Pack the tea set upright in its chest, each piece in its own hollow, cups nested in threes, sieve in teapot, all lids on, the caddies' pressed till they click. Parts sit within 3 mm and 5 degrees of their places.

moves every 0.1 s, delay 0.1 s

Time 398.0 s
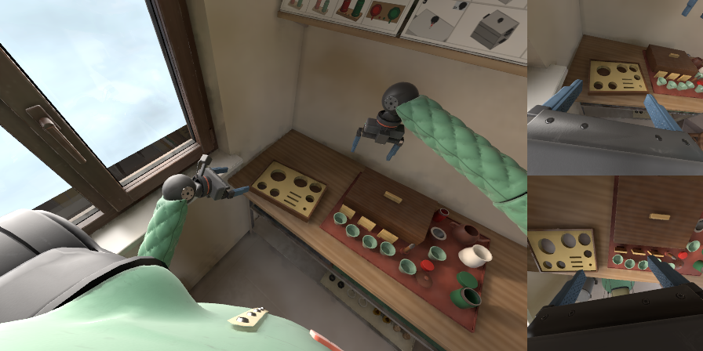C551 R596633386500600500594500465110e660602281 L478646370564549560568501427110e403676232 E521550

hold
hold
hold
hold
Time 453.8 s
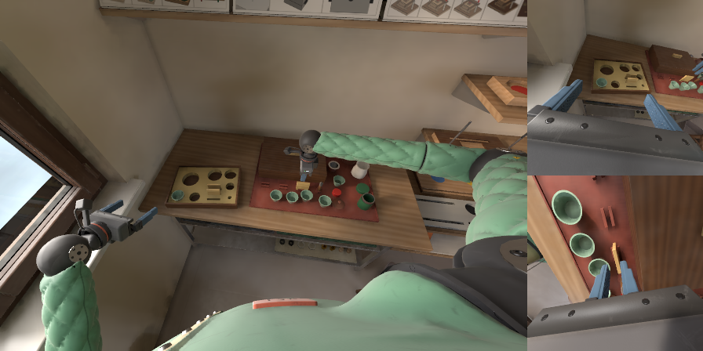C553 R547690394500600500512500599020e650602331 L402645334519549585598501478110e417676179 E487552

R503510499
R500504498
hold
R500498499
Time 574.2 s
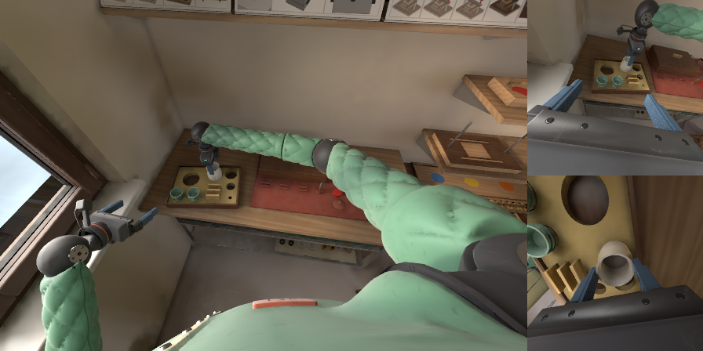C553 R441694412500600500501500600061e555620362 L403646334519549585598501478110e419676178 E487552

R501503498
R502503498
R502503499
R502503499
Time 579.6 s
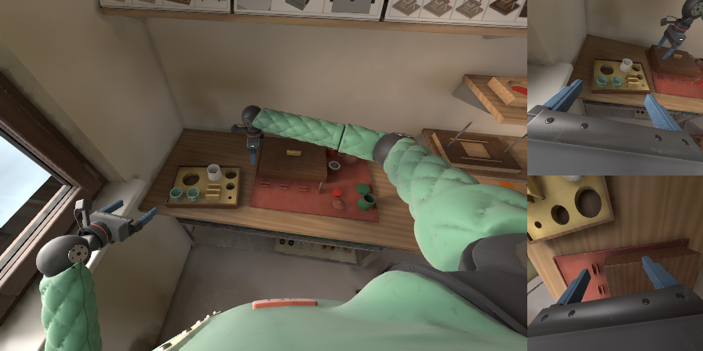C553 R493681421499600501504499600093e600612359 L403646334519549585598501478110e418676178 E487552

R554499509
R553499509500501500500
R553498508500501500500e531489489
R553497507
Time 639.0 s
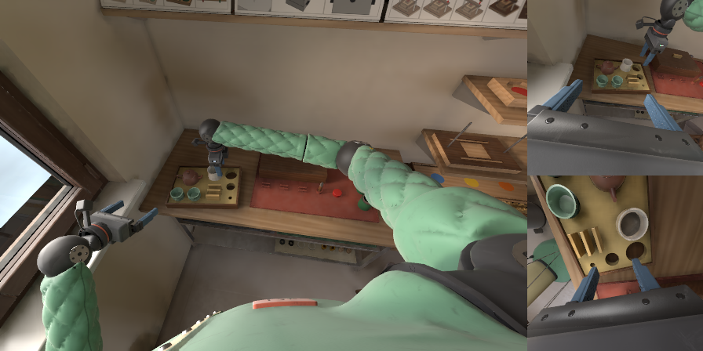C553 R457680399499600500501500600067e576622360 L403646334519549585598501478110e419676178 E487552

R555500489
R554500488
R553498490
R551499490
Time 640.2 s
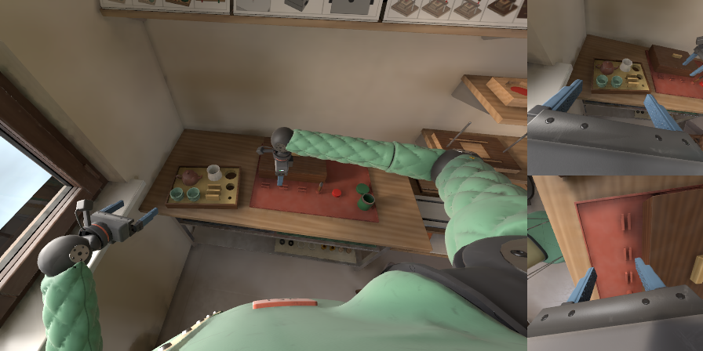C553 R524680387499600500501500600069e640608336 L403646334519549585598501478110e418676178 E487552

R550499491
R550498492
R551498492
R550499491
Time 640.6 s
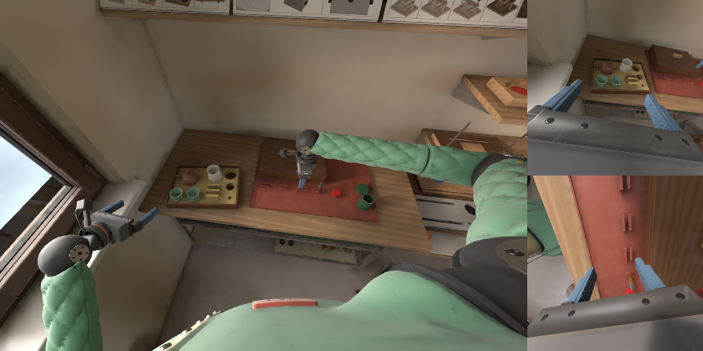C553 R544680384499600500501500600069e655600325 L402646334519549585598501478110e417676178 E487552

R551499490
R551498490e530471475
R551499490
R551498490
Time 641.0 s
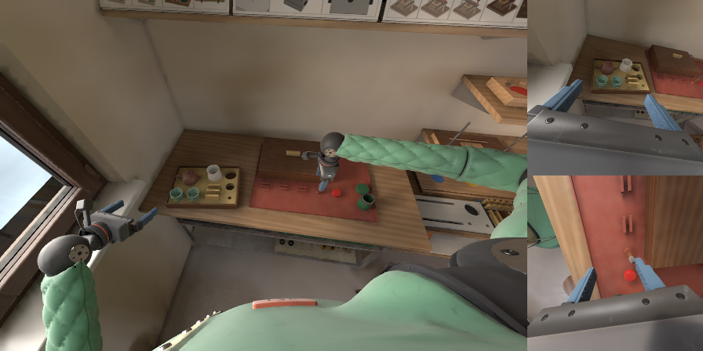C553 R566680381499600500501500600069e668588314 L402646335519549585598501478110e417676179 E487552

R552499489
R551498491
R552499491
R550498492
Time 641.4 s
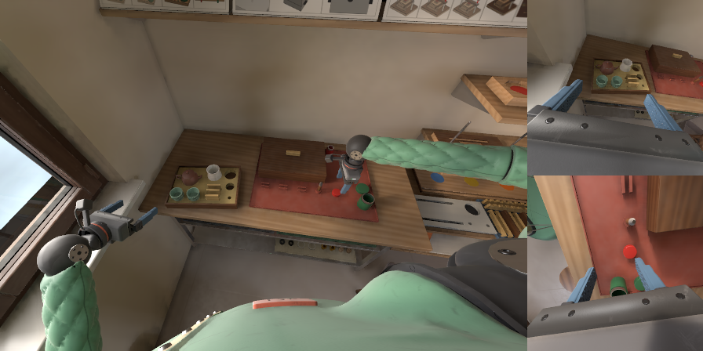C553 R587680377499600500501500600069e678576302 L402646335519549585598501478110e417676179 E487552

R552499491
R551501490
R546508490
R535517491
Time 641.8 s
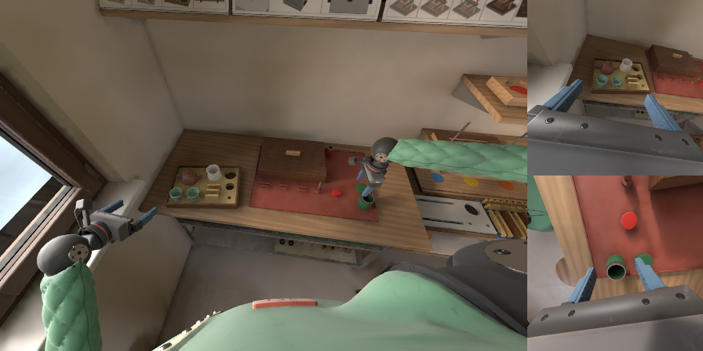C553 R605681374499600500501500600069e682567294 L402646335519549585598501478110e416676179 E487552

R520523495
R510524498
R502517499
R500509499
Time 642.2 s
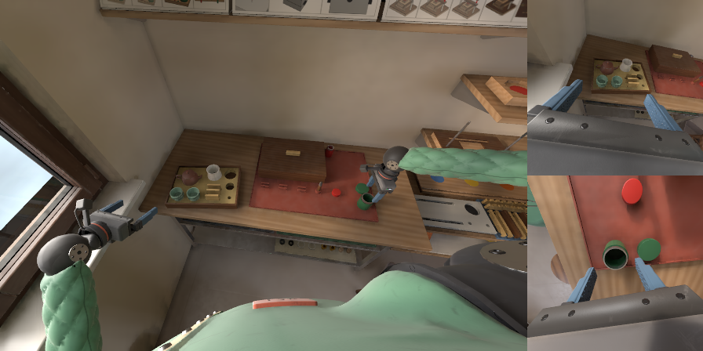C553 R616691372499600500501500600069e683566292 L402646335519549585598501478110e416676180 E487552

R499503499
hold
hold
hold
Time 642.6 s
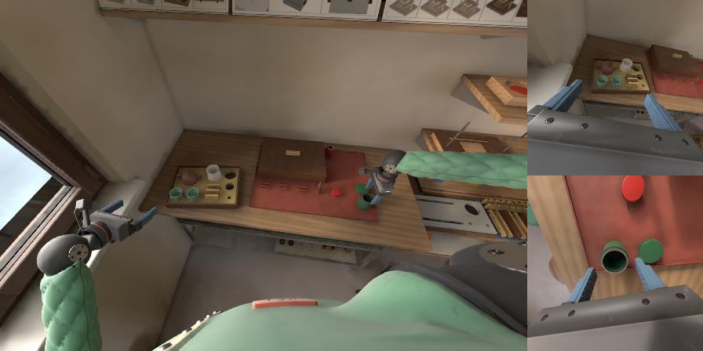C553 R616693372499600500501500600069e683567292 L402646335519549585598501478110e416676179 E487552

hold
hold
R498498499
hold
R498498499
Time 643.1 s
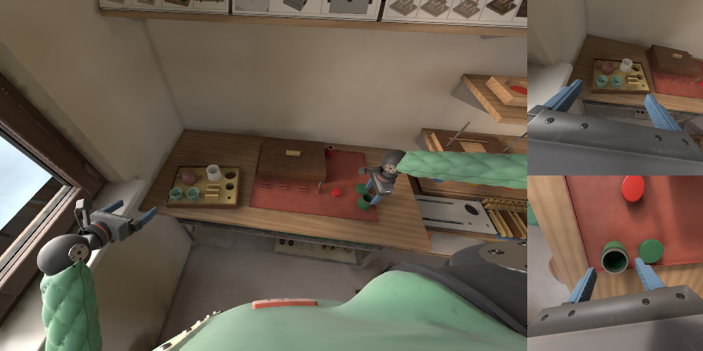C553 R616693372499600500501500600069e683567292 L402646335519549585598501478110e416676179 E487552

hold
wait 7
R499501498
R500505498499499500500
R499511498
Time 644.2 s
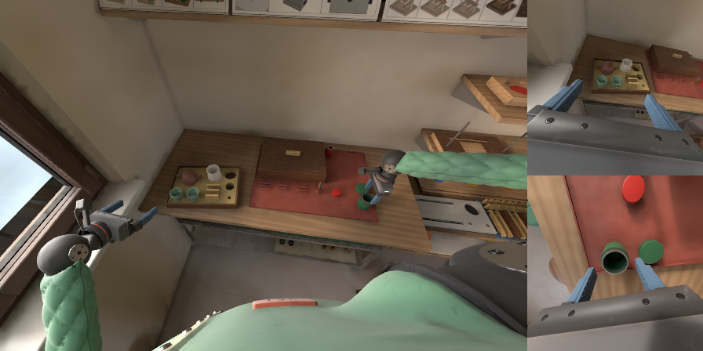C553 R615694372499600500500500600069e683568293 L402646335519549585598501478110e416676179 E487552

R499517499
R498520499
R499520499
R500514499
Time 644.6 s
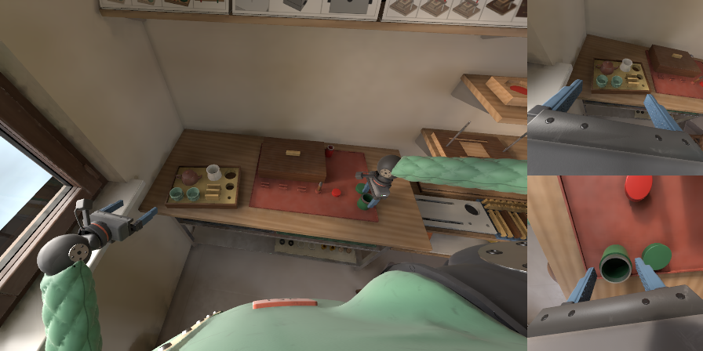C553 R615701372499600499500501600069e681572295 L402646335519549585598501478110e416676179 E487552

R499508498
R499503498
hold
R500498499
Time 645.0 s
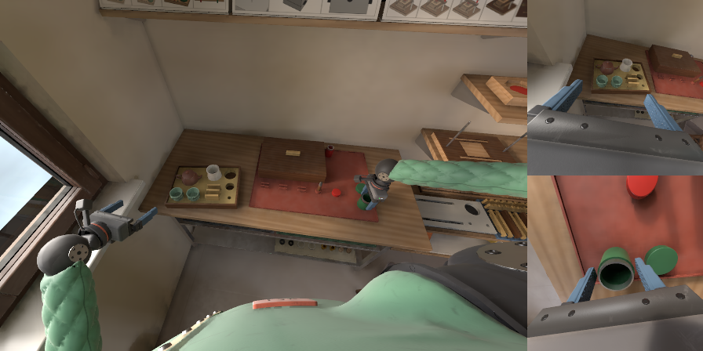C553 R615705372499600499500501600069e681574295 L402646335519549585598501478110e416676179 E487552

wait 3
R499498499500500500494
hold
hold
R500498499501500500494
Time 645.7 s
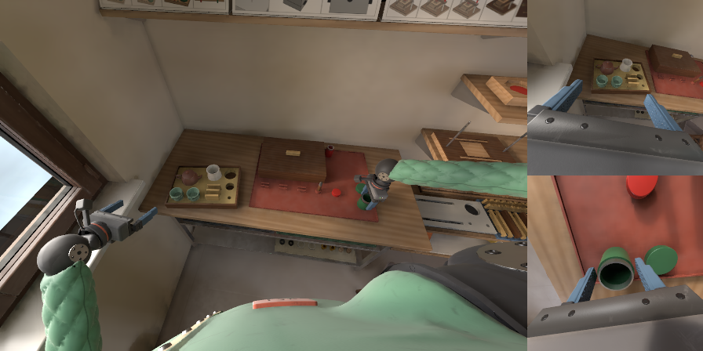C553 R615705372499600499500501600063e681574295 L402646335519549585598501478110e416676179 E487552

hold
R500498499500500500494
hold
R499499499500500500494
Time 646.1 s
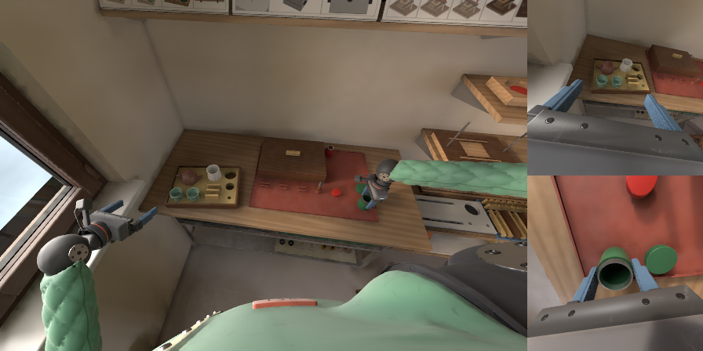C553 R615705372499600499500501600057e681574295 L402646335519549585598501478110e416676179 E487552

hold
hold
R499495499
R499491498
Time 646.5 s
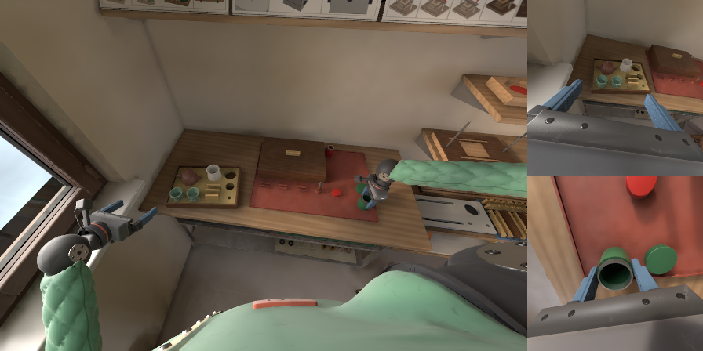C553 R615705372499600499500501600057e681574295 L402646335519549585598501478110e416676179 E487552

R500483498
R499477498
R499468499
R497462500
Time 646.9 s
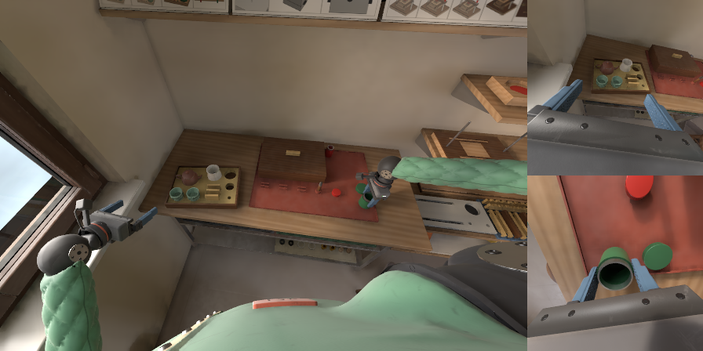C553 R615698372499600499500501600057e682569293 L402646335519549585598501478110e416676179 E487552

R490458502
R481459504
R470469506
R460480509e491514519
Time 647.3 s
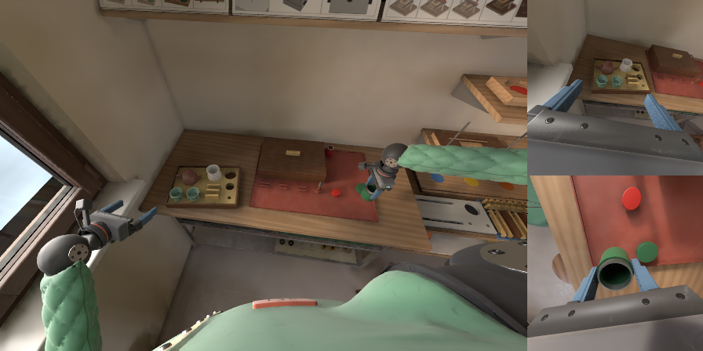C553 R611682373499600499500501600057e683565293 L402646335519549585598501478110e416676180 E487552

R453490511
R453495513
R454499511
R455499511
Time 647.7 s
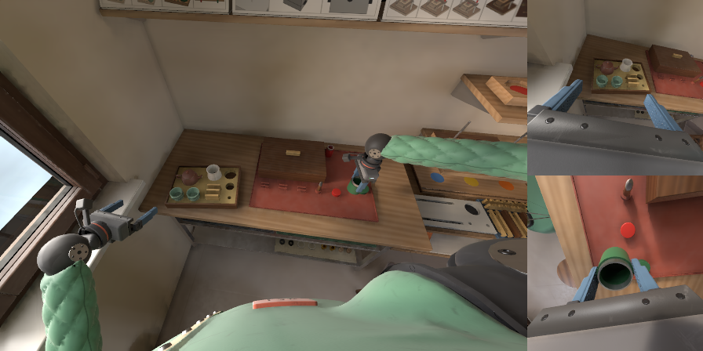C553 R593679378499600499500501600057e678575303 L402646335519549585598501478110e416676179 E487552

R454499510
R454498509
R453498510
R453497511
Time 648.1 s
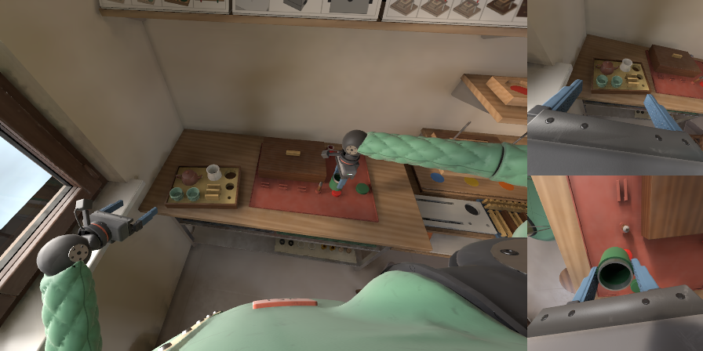C553 R576679382499600499500501600057e671584311 L402646335519549585598501478110e417676179 E487552

R453498511
R454499510
R453499510
R453499510
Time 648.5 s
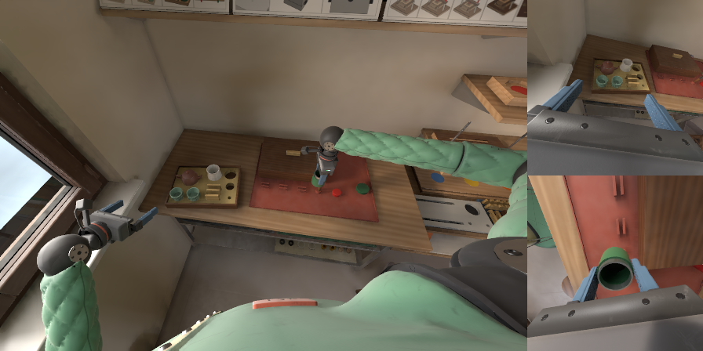C553 R555679388499600499500501600057e658597324 L402646335519549585598501478110e417676179 E487552

R453498510e464520529
R453498511
R453497512
R453499511
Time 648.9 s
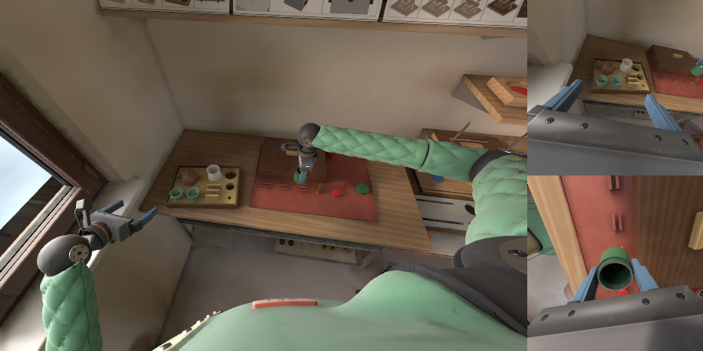C553 R536679393499600499500501600057e643605335 L402646334519549585598501478110e417676178 E487552

R453499511
R452499510
R453498510
R454497511
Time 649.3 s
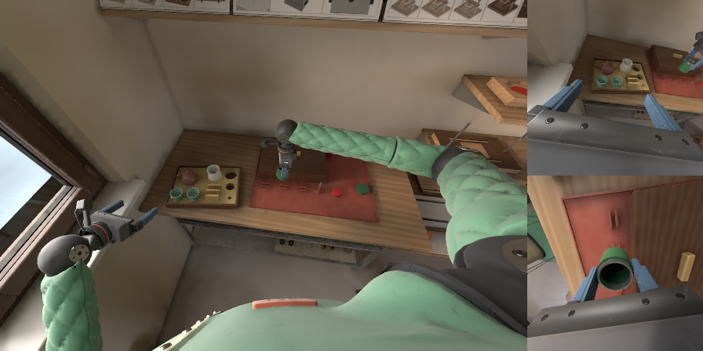C553 R517679398499600499500501600057e628612344 L403646334519549585598501478110e418676178 E487552

R453497512e455508523
R453497512
R453497513
R454498512
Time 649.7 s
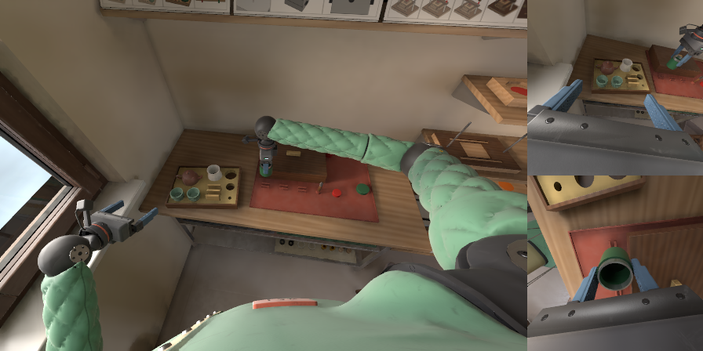C553 R501679402499600499500501600057e615614351 L403646334519549585598501478110e418676178 E487552

R454499511
R454499510
R455499509
R456499509
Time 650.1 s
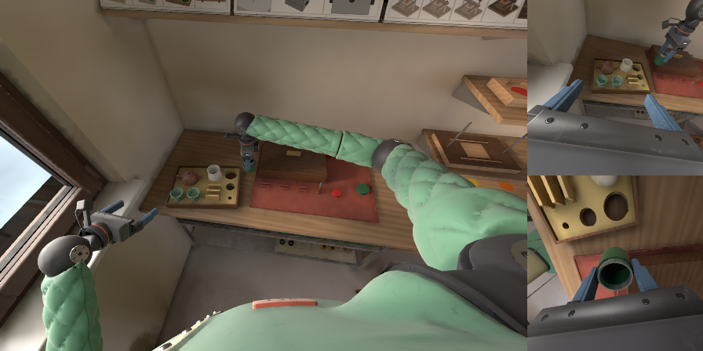C553 R482679408499600499500501600057e597617357 L403646334519549585598501478110e418676178 E487552

R457502510
R461508511e454501509
R472519508
R485527505
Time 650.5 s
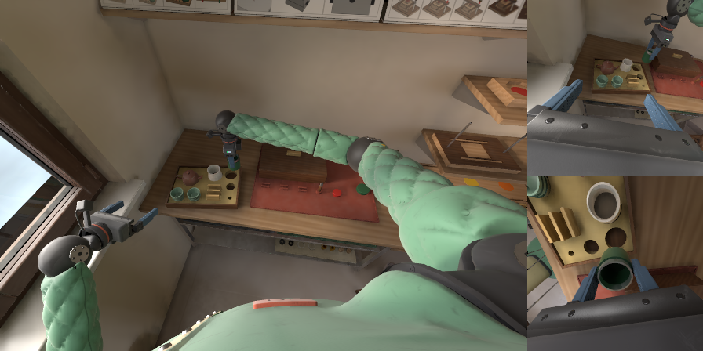C553 R464681412500600499500501600057e579618362 L403646334519549585598501478110e419676178 E487552

R496530501
R500523499
R502516498
R502510498
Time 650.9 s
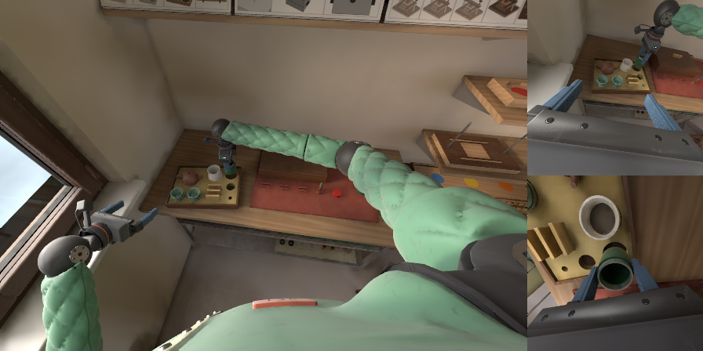C553 R460693414499600499500501600057e573622360 L403646334519549585598501478110e419676177 E487552

hold
hold
hold
hold
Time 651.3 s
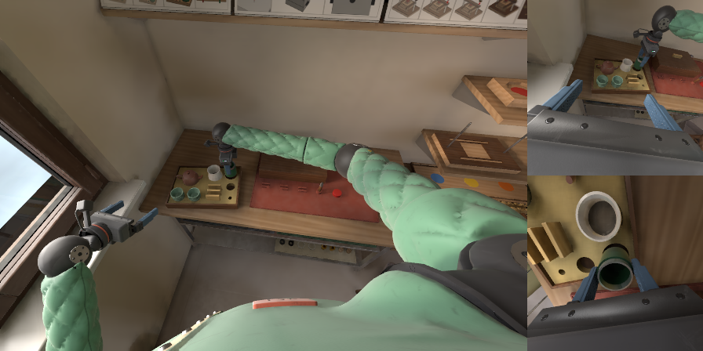C553 R460696413499600499500501600057e573623359 L403646334519549585598501478110e419676178 E487552

hold
hold
R503498499
hold
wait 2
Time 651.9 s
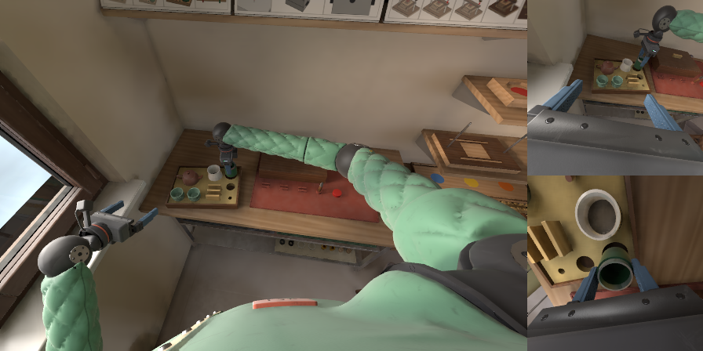C553 R461695413499600499500501600057e574623359 L403646334519549585598501478110e419676178 E487552

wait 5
R500500499
R499502500
R498505500
R499505500
R499505500
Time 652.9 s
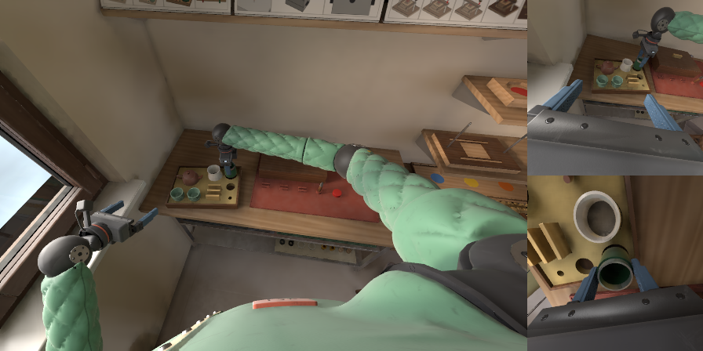C553 R460697414499600499500501600057e572624359 L403646334519549585598501478110e419676178 E487552

R500503500
hold
R501499499
hold
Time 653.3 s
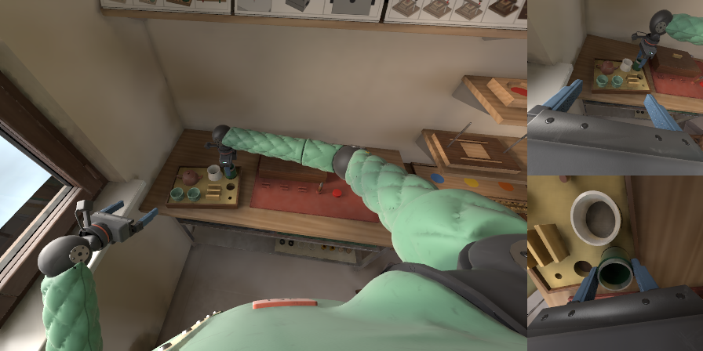C553 R460699414499600499500501600057e572625359 L403646334519549585598501478110e419676178 E487552

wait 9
R501499498
hold
R501500498
R501500499
R501501499
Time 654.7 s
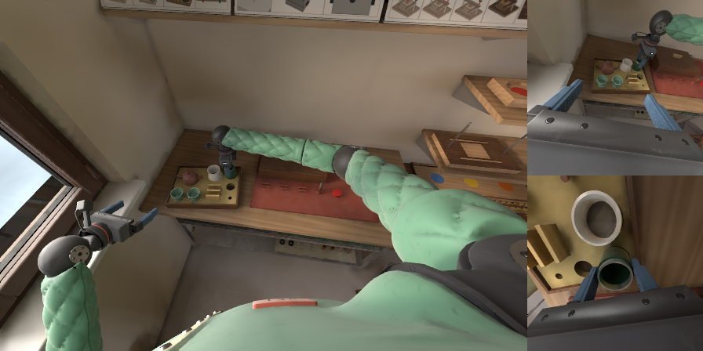C553 R460699413499600499500501600057e572625359 L403646334519549585598501478110e419676178 E487552

R501501500
R501502499
R501503499
R501503499
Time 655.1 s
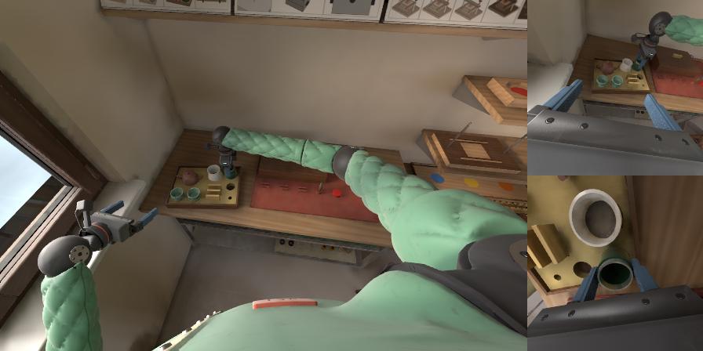C553 R460701414499600499500501600057e571625358 L403646334519549585598501478110e419676178 E487552

R501503499
R501503499
R501504499
R502503500
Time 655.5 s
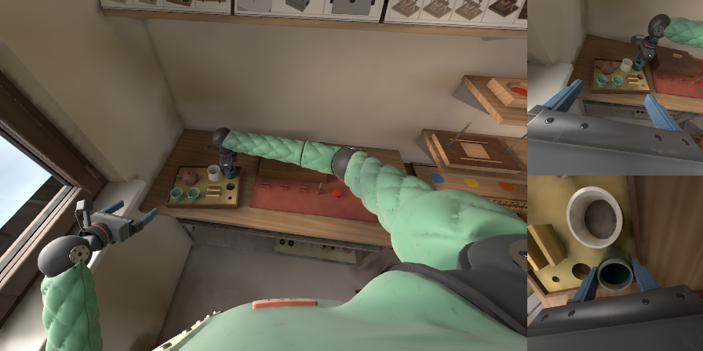C553 R460703413499600499500501600057e571626358 L403646334519549585598501478110e419676178 E487552

R502503499
R502502499
R501501499
R501500499
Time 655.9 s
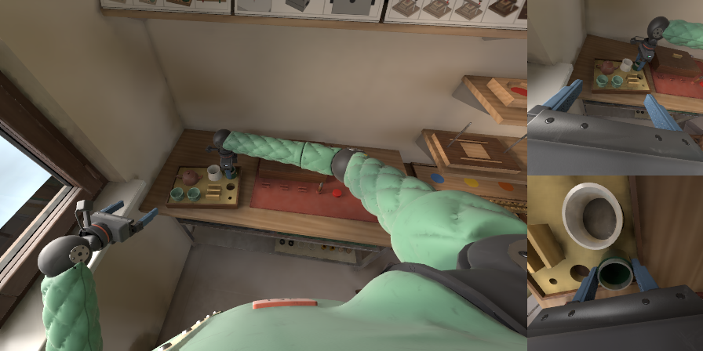C553 R460704413499600499500501600057e571627357 L403646334519549585598501478110e419676178 E487552

R501500499
R501501499
hold
R501498499
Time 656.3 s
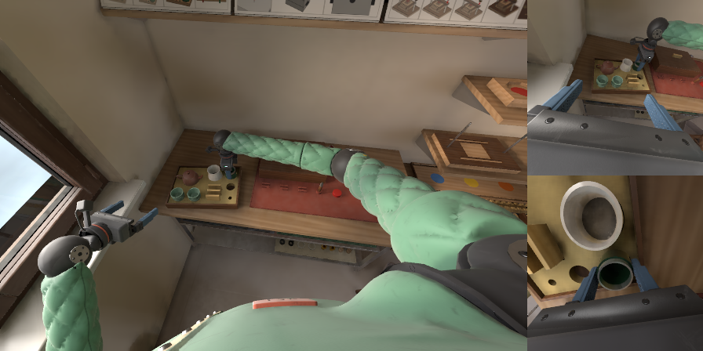C553 R460705414499600499500501600057e570627357 L403646334519549585598501478110e419676178 E487552

hold
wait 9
R501499499500500500514
R501499499500500500508
hold
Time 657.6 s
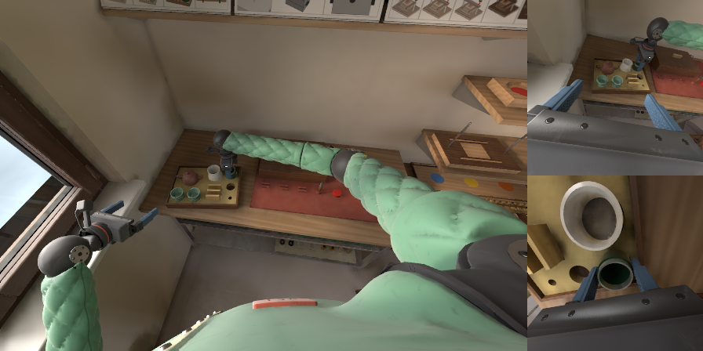C553 R460705413499600499500501600065e570627357 L403646334519549585598501478110e419676178 E487552

hold
hold
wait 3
R501495499
R501490500
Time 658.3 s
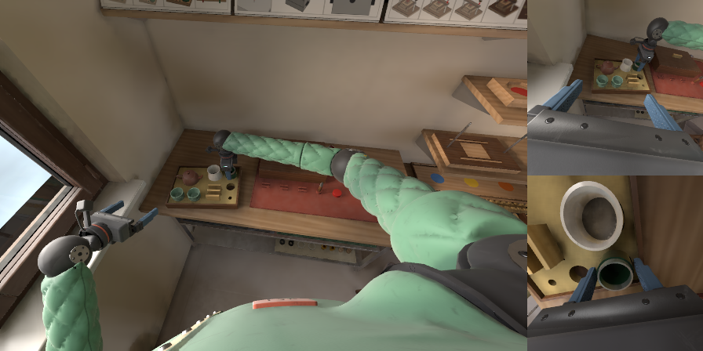C553 R460705413499600499500501600065e570627357 L403646334519549585598501478110e419676178 E487552

R500482500
R501474500
R506466499
R514463499
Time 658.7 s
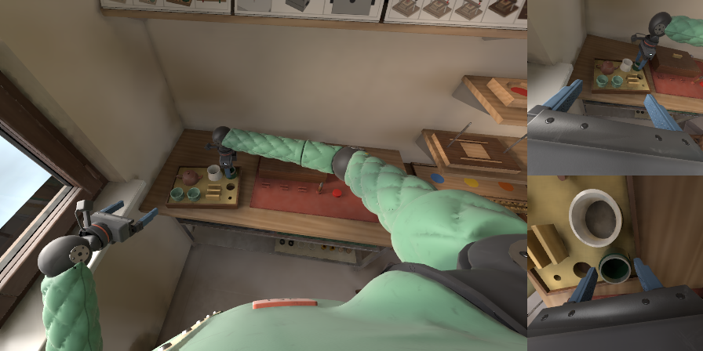C553 R460699414499600499500501600065e572625358 L403646334519549585598501478110e419676178 E487552

R527468497
R540476495
R549487492
R551495492e543494492
